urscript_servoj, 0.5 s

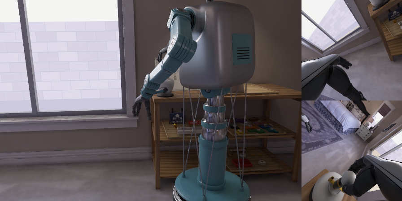R joints 104 37 -109 104 86 -39 11, 496 -72 985, 0 -1 -100, 53 85 -1, 35, tips 15 21 124, 25 71 126, 7 71 125. L joints -57 37 12 123 12 -25 27, 191 375 739, 0 0 -100, -100 0 0, 96, tips 15 12 123, 21 -106 124, 4 -106 125. Torso joints 325. Base. Camera -783 1109 1097, 76 -62 -22, -63 -77 -2
servoj([1.8197, 0.6455, -1.8958, 1.8094, 1.5030, -0.6798, 0.1948]) # right
rq_move(162) # right
set_thumb([0.015, 0.021, 0.124]) # right
set_index([0.025, 0.071, 0.126]) # right
set_middle([0.007, 0.071, 0.125]) # right
servoj([-0.9976, 0.6469, 0.2031, 2.1485, 0.2148, -0.4436, 0.4777]) # left
rq_move(0) # left
set_thumb([0.015, 0.012, 0.123]) # left
set_index([0.021, -0.106, 0.124]) # left
set_middle([0.004, -0.106, 0.125]) # left
set_torso([0.325])
set_base([0.000, 0.000, 0.0000])

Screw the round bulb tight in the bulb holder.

servoj([1.6872, 0.5300, -1.7151, 1.9862, 0.8711, -1.3413, 1.4717]) # right
rq_move(203) # right
set_thumb([0.017, 0.039, 0.120]) # right
set_index([0.023, 0.060, 0.123]) # right
set_middle([0.006, 0.060, 0.122]) # right
servoj([-1.0063, 0.6485, 0.2114, 2.1597, 0.2167, -0.4466, 0.4798]) # left
set_torso([0.323])
